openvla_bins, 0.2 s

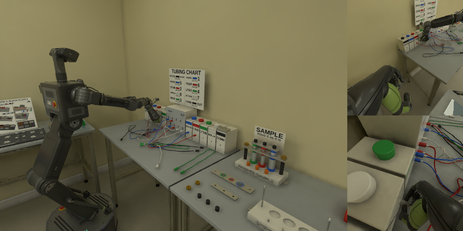R -145 55 1759, 13 62 77, 56 60 -57, 2, tips 18 34 106, 18 57 108, 6 45 63, -10 43 56, -22 42 51. L -791 -142 1858, 16 98 -14, -94 11 -32, 17, tips 17 -25 106, 17 -70 108, 6 -43 74, -10 -41 66, -21 -39 60. Base. Camera 1445, -1 -96 -28

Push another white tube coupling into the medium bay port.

128 128 128 128 128 128 14 127 122 130 127 134 130 128 128 128 128 128 128 128 128 128 156 139 122 127 98 119 46 128 128 128 128 128 128 128 128 128 128 128 128 128 128 128 128 128 128
